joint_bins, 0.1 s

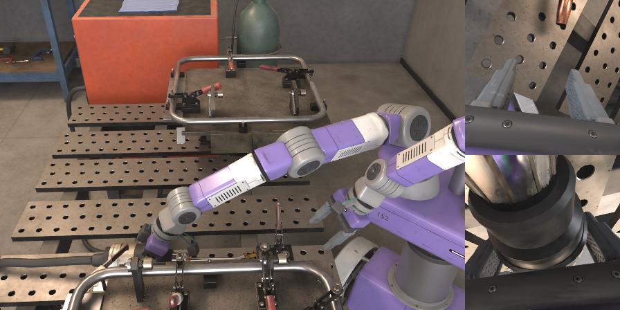R joints 14 76 -45 37 16 32 22, 664 -522 37, 40 -40 -83, 74 67 4, 94. L joints -30 48 19 122 74 -18 121, 333 -195 119, 26 -45 -86, -41 -85 32, 64. Torso joints 26. Camera 1073 171 916, -60 -55 -58, -67 74 0

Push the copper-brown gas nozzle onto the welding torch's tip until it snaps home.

128 128 128 127 128 128 128 255 128 128 128 128 128 128 128 174 128
